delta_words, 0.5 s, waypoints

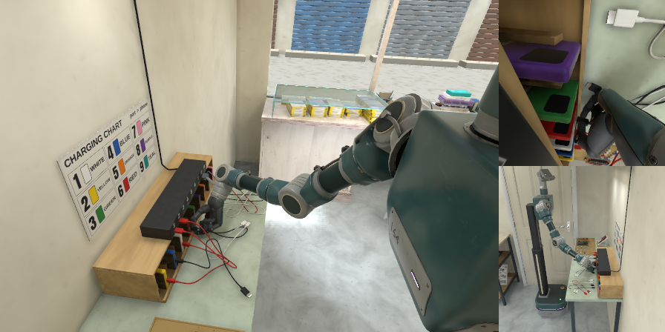R -170 684 661, -63 13 -77, 20 98 1, 2, tips 16 34 106, 18 58 108, 7 45 63, -10 43 56, -22 42 51. Base. Camera 731, 2 54 84, 100 -3 0

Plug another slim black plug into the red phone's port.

R left 10 up 1 away 1 tipaway 0 close 2t503520488i504481487m500500501r500500500l500500500 B500500500
